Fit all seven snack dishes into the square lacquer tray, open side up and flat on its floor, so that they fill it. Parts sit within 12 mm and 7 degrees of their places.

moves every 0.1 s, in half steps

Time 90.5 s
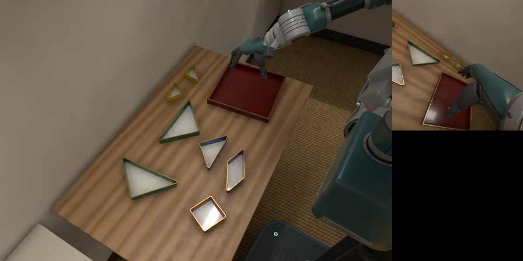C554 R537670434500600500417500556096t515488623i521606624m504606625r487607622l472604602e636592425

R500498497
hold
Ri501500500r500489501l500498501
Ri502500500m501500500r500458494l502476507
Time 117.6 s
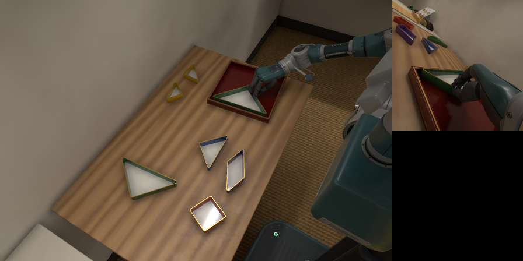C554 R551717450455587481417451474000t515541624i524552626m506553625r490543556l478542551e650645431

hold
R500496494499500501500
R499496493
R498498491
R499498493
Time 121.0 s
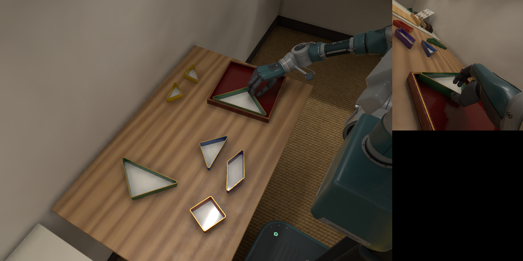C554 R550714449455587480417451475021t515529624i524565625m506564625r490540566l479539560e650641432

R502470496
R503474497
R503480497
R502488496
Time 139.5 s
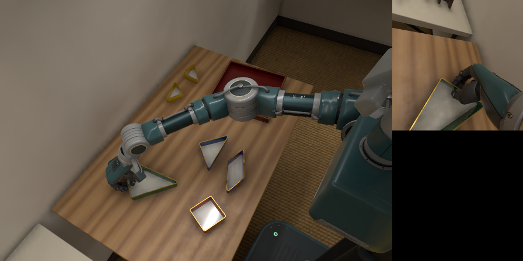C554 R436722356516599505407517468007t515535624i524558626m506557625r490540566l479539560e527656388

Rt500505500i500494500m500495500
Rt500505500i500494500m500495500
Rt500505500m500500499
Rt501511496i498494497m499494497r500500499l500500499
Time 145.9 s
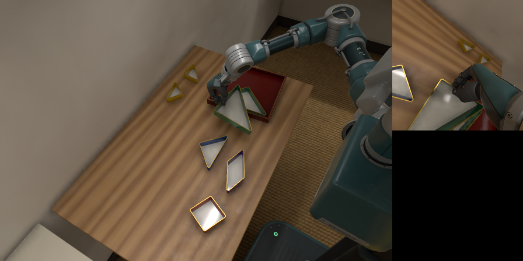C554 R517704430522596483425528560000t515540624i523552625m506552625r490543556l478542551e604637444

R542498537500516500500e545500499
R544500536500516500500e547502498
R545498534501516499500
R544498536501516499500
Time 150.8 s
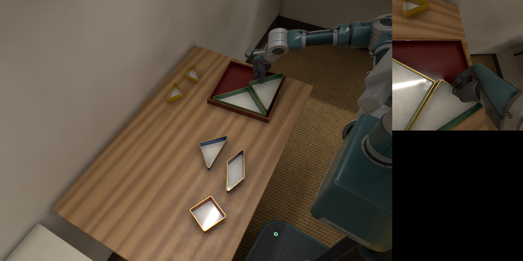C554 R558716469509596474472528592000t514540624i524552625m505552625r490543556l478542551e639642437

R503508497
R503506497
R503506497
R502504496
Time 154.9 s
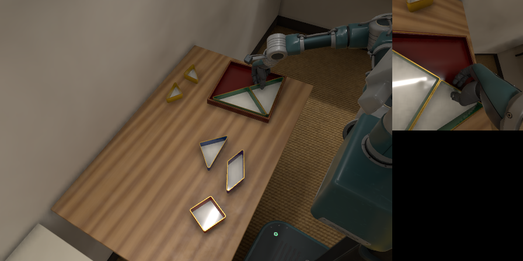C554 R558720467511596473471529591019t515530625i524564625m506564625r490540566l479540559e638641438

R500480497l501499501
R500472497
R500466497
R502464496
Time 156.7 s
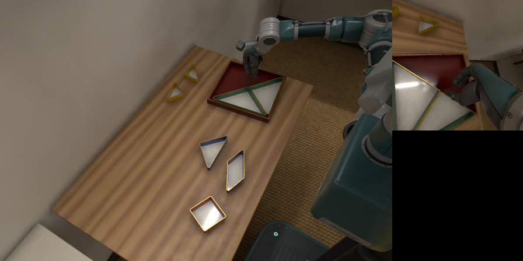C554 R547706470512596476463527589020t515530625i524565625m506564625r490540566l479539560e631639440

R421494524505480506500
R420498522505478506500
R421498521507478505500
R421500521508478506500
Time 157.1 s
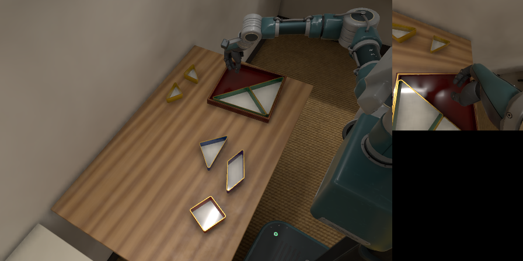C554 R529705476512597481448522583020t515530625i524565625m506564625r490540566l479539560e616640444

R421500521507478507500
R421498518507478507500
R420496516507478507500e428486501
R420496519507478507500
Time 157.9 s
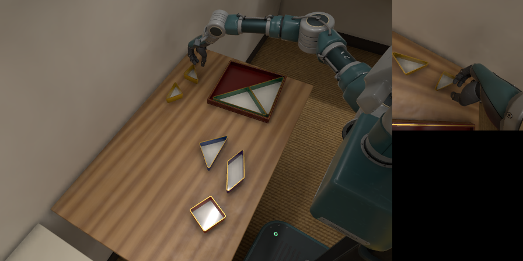C554 R494705486508599493423511562020t515530625i524565625m506564625r490540566l479539560e584642441

R444516516505484506500
R458520511504490504500
R470522509503494503500
R483524502
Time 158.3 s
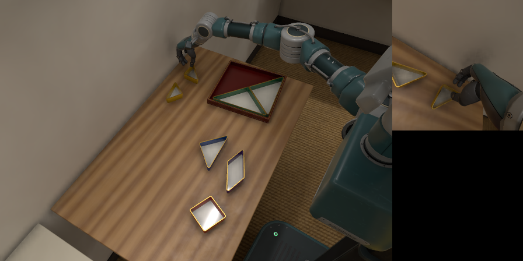C554 R483710490506600495417508556020t515530625i524565625m506564625r490540566l479539560e571648436

R493522498
R499516496
R500508497
R500504494
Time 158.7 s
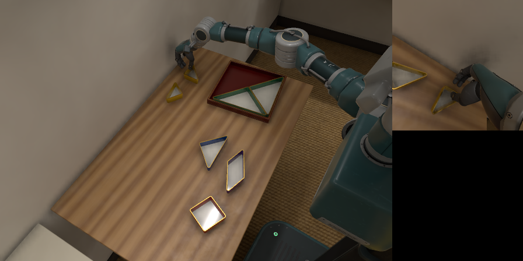C554 R482714490506600496417507556020t515530625i524565625m506564625r490540566l479539560e568650435

R500500494
hold
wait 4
R503498494
hold
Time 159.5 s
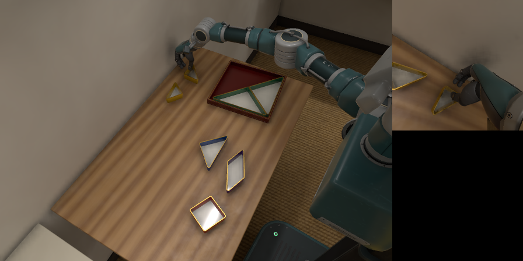C554 R482714490506600496417507556020t515530625i524565625m506564625r490540566l479539560e568650435

hold
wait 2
R502502496
R502508496
R502510496
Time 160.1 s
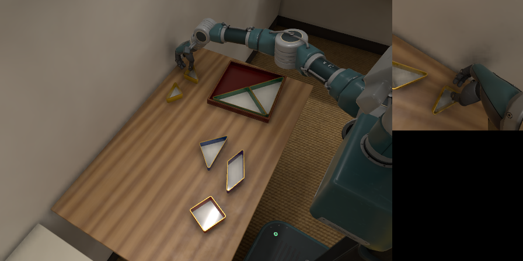C554 R482715490506600496417507556020t515530625i524565625m506564625r490540566l479539560e568651435

R502508496
R503508494
R503508494
R504508496
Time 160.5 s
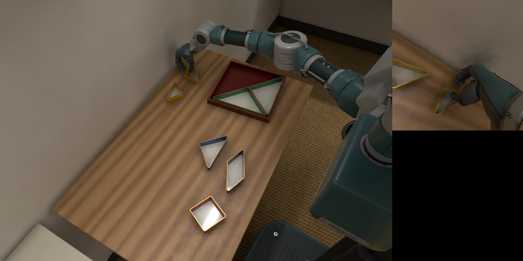C554 R482718490506600496417507556020t515530625i524565625m506564625r490540566l479539560e568652434

R503508497
R503508494
R503510494501498499500
R504510496
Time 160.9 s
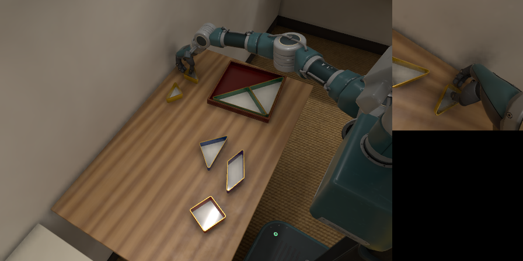C554 R482720490506600496417507555020t515530625i524565625m506564625r490540566l479539560e568653434

R502508496
R502504496
hold
hold
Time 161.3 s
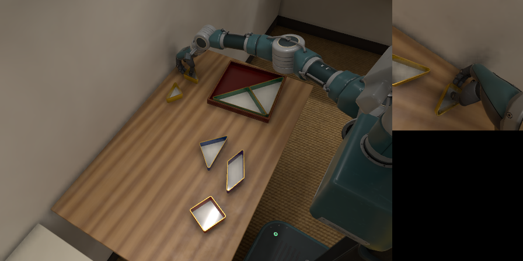C554 R482722490506600496417507555020t515530625i524565625m506564625r490540566l479539560e567654433

hold
Rt500506500i500495500m500495500
hold
Rt500506500i500495500m500495500
Rt500506500i500495500m500495500
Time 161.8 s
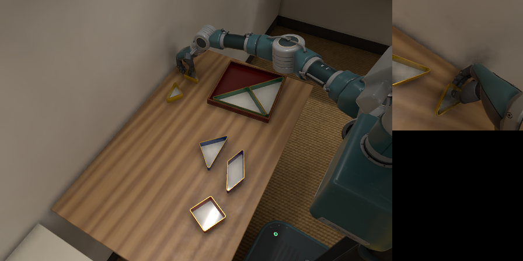C554 R482722490506600496417507555009t515536625i524560625m506559625r490540566l479539560e567654433

Rt500505500i500495500m500495500
Rt500505500i500495500m500495500
Rt500505500i500494500m500494500
Rt500502499m500499499
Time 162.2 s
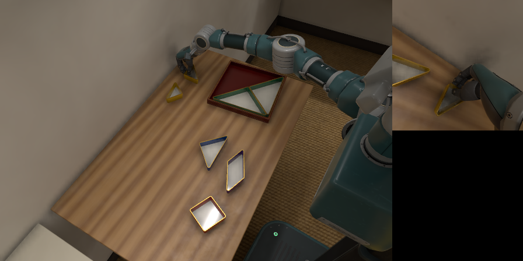C554 R482722490506600496417507555000t515539626i525555626m507554626r490540566l479539560e567654433

Rt501510496i498496498m499496497r500500499l500500499
Rt502519492i497494496m499493495r500500497l500500497
Rt503526489i497491495m499490495
Rt503524490r500500497l501500497
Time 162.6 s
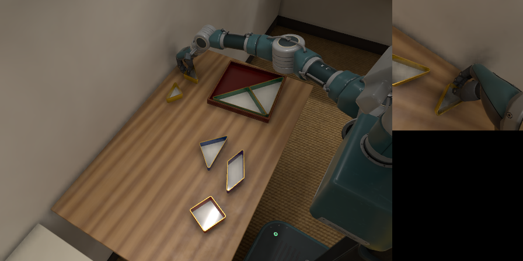C554 R482722490506600496417507555000t515542624i523555625m506554625r490540563l479539557e567654433

Rt503522490i498489496r500500497l501501497
Rm499489495
Rr500500497l500500498
Rr500500497l500500498
hold
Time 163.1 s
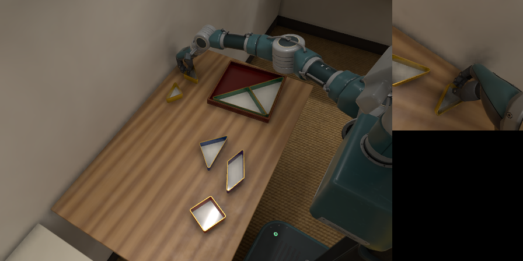C554 R482722490506600496417507555000t515541624i524554625m506554625r491540559l479539554e567654433

hold
R503494497r499501498l500501498
R504490496
R503486494
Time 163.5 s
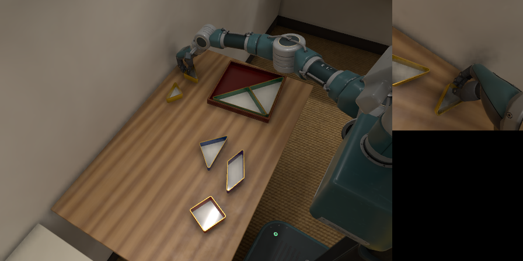C554 R482721490506600496417507555000t515541624i524554625m506554625r490541557l479541552e567654434

R505480493
R505474493t502522491r500502499l500501499e504482507
R505468493499500499500
R505462493
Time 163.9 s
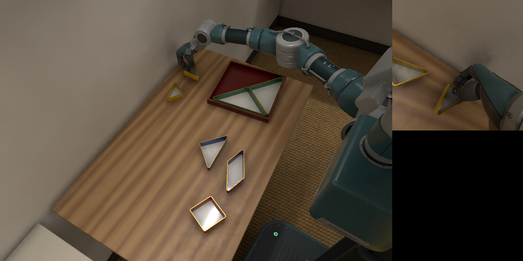C554 R483715489507600496417508555000t515541624i524554625m506554625r490543556l478541551e569650435

R509460492499500499500
R516464491497500497500
R522468488497496497500
R530472489499492499500
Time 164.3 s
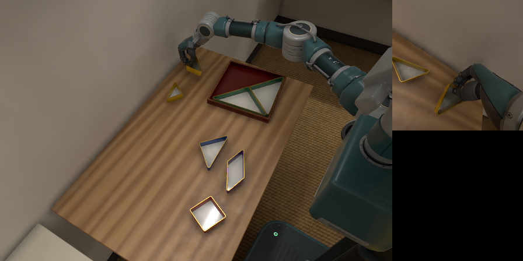C554 R486708488508599495416510553000t515541624i524554625m506554625r490543556l478542551e574646438

R539478489500488497500
R549484491500484500500
R557490488500480500500
R563498486499478499500
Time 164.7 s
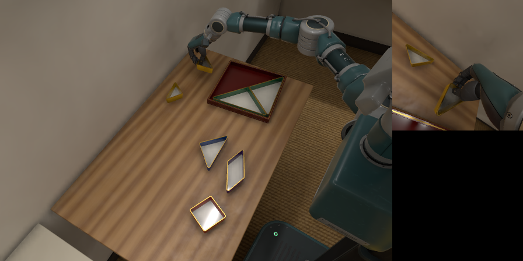C554 R498706486509599496410510542000t515541624i524554625m506554625r490543556l478542551e587644442

R566500483499478499500
R567500484500478500500e568498509
R569496486500476500500e565498506
R567492487499476499500e557500502
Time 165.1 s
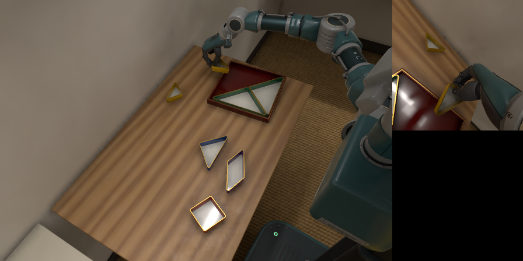C554 R512706484510599498404510525000t515541624i524554625m506554625r490543556l478542551e603644444

R566494486499476499500e558502498
R566500483500476500500e560502497
R566504483499476499500e557500494
R569498486499478499500
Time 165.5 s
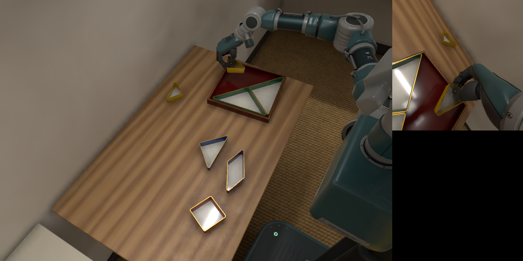C554 R527706481511599500401511508000t515541624i524554625m506554625r490543556l478542551e616644444

R570498487499478499500
R567500487499476501500
R566500489500476500500
R566500489499476499500
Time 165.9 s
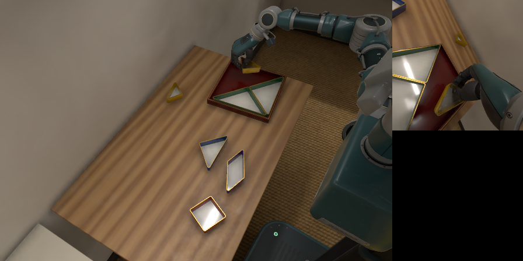C554 R542706479511599502401511490000t515541624i524554625m506554625r490543556l478542551e628644441

R567498487499476499500
R566496489500478500500
R563496488500478500500
R556498487499480499500
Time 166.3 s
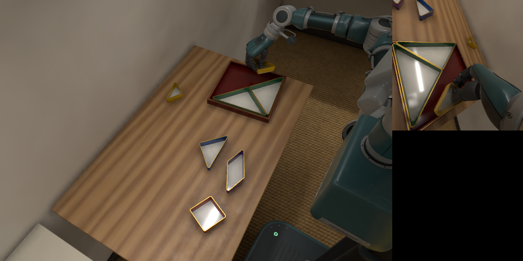C554 R555706477510599504404511473000t515541624i524554625m506554625r490543556l478542551e637643438

R546502488499484499500
R536506492500488500500
R526508493500490500500
R514510495
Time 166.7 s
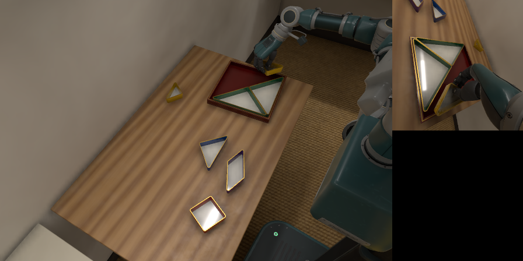C554 R562708476510599504407511465000t515541624i524554625m506554625r490543556l478542551e642643436

R506510495
R502508496
hold
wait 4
R499498499
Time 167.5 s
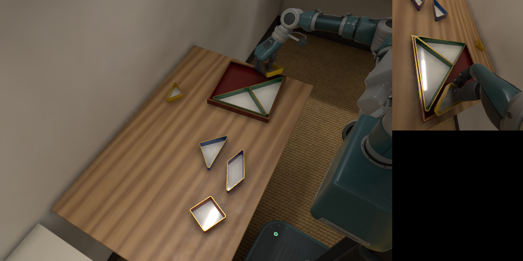C554 R563709476510599504407511465000t515541624i524554625m506554625r490543556l478542551e642643436

hold
hold
R500498497
hold
hold
Rt501522491m499490495
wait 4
R500500497
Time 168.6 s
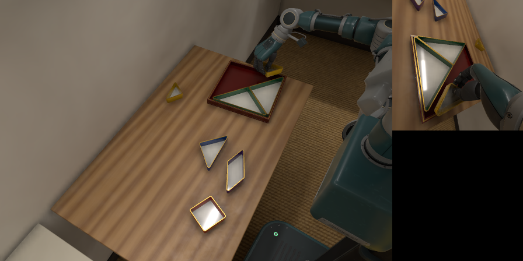C554 R562709476510599504407511465000t514541624i524554625m505554625r490543556l478542551e642643436

R501500499
R503504497
R503506497500500503500
R504508499
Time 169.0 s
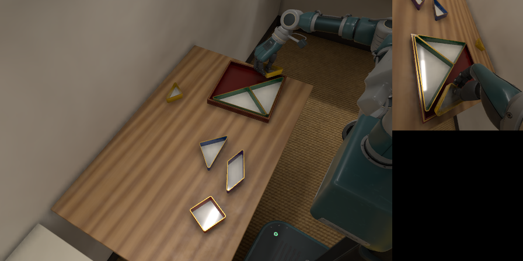C554 R563711476509600504407510465000t514541624i524554625m505554625r490543556l478542551e642643436

R503508500500500503500
R501508499500500503500
R503508497500500503500
R503508497
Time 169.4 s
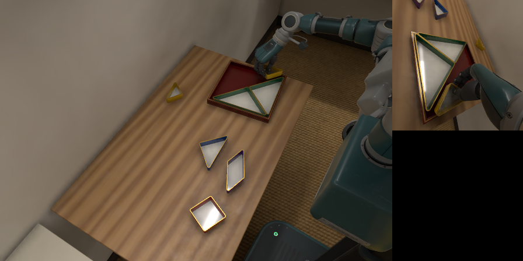C554 R563713476507600503407508465000t514541624i524554625m505554625r490543556l478542551e642643436

R501508499
R501510499
R501510499
R503508497
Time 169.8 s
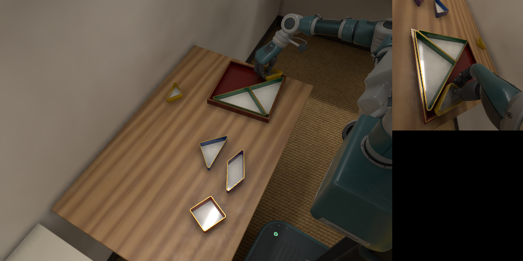C554 R564715477507600503407508465000t514541624i524554625m505554625r490543556l478542551e642644436

R503508497
R503506497
R502506496
R504508496
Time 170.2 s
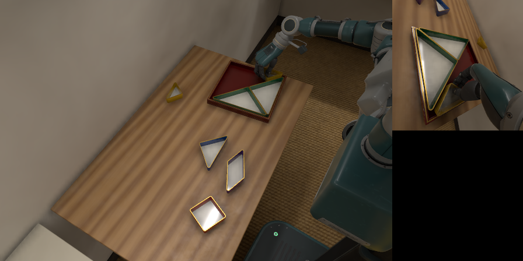C554 R564717477507600504407508465000t514541624i524554625m505554625r490543556l478542551e642644436

R504508496
R504506496
R502506496
R502504496
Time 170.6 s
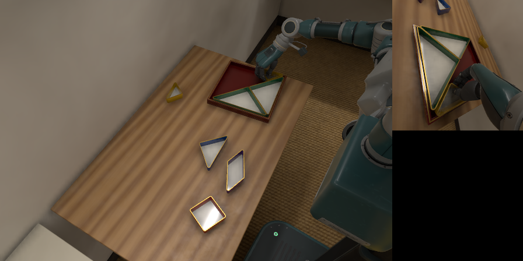C554 R565719476507600503407508465000t514541624i524554625m505554625r490543556l478542551e642644436

R500502497
R501500499
hold
Ri497489495
hold
Rt501518493i498490496m500491496
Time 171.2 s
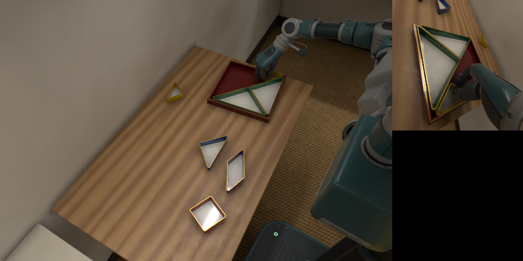C554 R565720476507600503407508465000t514541625i523554625m505554625r490543556l478542551e642645436

R500498497t500508497i500496498m500496498
Rt500499500i501500500m500501500
Rt500499500i500501500
Rt500499500i500502500m500502500
Rt500498500i500503500m500502500
Rt500495500i500505500m500505500
Rt501490499i500508500m500509500r500498503l500499501
Rt501492500i500506500m501506500r500498506l500498505
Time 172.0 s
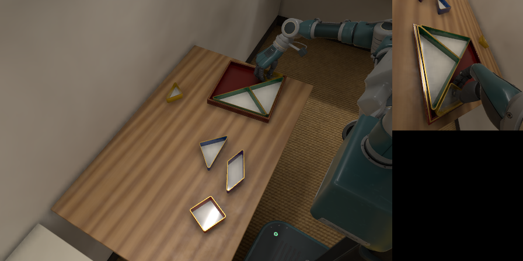C554 R565720476507600503407508465011t514535625i523560625m505560625r490542556l478541551e642645436

Rr500499505l500498504
Rr500500503l501499506
Rr500500502
Rr500500502l501500504
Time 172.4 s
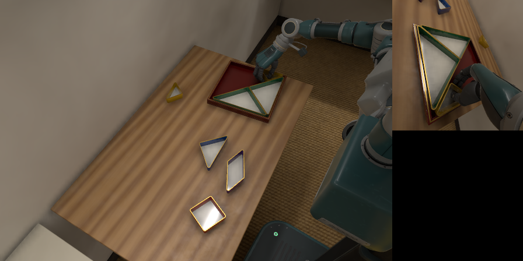C554 R565720476507600503407508465019t515530625i523564625m506564625r490541562l479539557e642645436

Rr500500502
Rr500500502
Rr500500502l500500501
R500496497
R502490496r500500502
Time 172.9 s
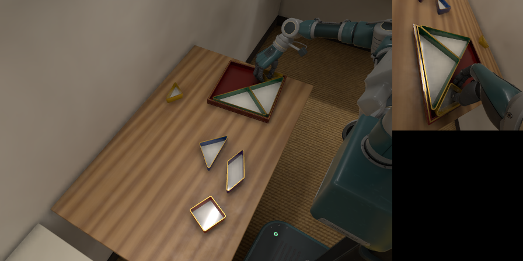C554 R565719476507600503407508465019t515529625i523564625m506564625r490541565l479539560e642645436

R503478497r500499501
R503468497
R500466497
R500466497
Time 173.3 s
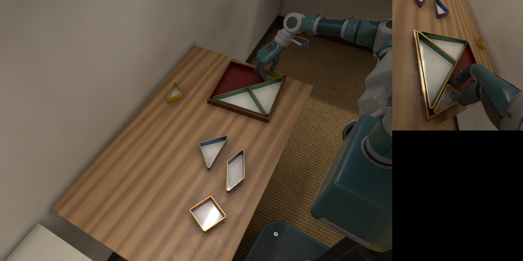C554 R565713476507600504407508465019t515529625i523564625m506564625r490540566l479539560e643643435

R500472497
R500482497
R500490497
hold
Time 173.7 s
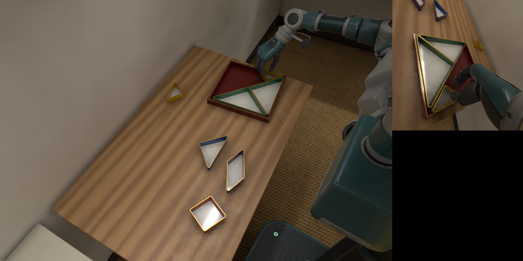C554 R565710476507600504407508465019t515529625i523564625m506564625r490540566l479539560e644643435

hold
R497494494m500501500
R493490490
R488486478501502501500
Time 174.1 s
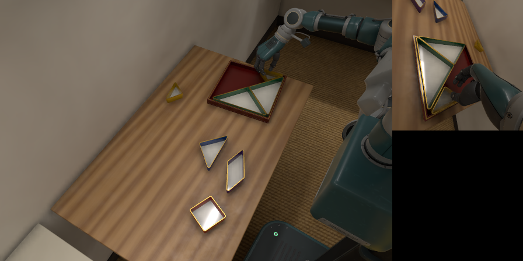C554 R564709475507600504407508465020t515529625i523564625m506564625r490540566l479539560e644643435

R483484467500506503500
R476482454500508503500
R467482443500512503500
R463488433501516504500
